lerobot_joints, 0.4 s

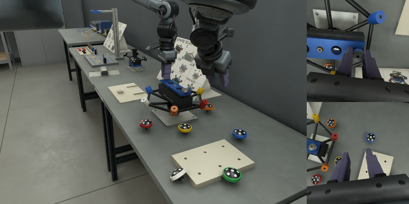R joints 78 56 -95 116 -46 -28 -70, 530 -185 266, 51 26 -82, 45 -89 0, 36. L joints 84 28 -107 84 -70 -3 142, 513 172 174, 0 0 -100, 7 100 0, 24. Torso joints 560. Base. Camera 53 -768 531, 35 83 -43, 92 -39 0
{"right_j1.pos": 78.2, "right_j2.pos": 56.1, "right_j3.pos": -94.6, "right_j4.pos": 115.5, "right_j5.pos": -46.2, "right_j6.pos": -28.0, "right_j7.pos": -70.0, "right_grip.pos": 38, "left_j1.pos": 84.1, "left_j2.pos": 28.3, "left_j3.pos": -107.3, "left_j4.pos": 84.5, "left_j5.pos": -69.6, "left_j6.pos": -3.0, "left_j7.pos": 142.5, "left_grip.pos": 26, "t1.pos": 560.4, "forward.pos": 0.0, "left.pos": 0.0, "turn_left.pos": 0.0}

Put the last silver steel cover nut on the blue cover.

{"right_j1.pos": 78.4, "right_j2.pos": 56.2, "right_j3.pos": -94.5, "right_j4.pos": 115.7, "right_j5.pos": -46.5, "right_j6.pos": -27.9, "right_j7.pos": -69.8, "right_grip.pos": 38, "left_j1.pos": 87.3, "left_j2.pos": 27.3, "left_j3.pos": -112.7, "left_j4.pos": 85.3, "left_j5.pos": -66.3, "left_j6.pos": -0.3, "left_j7.pos": 111.4, "left_grip.pos": 0, "t1.pos": 558.4, "forward.pos": 0.0, "left.pos": 0.0, "turn_left.pos": 0.0}
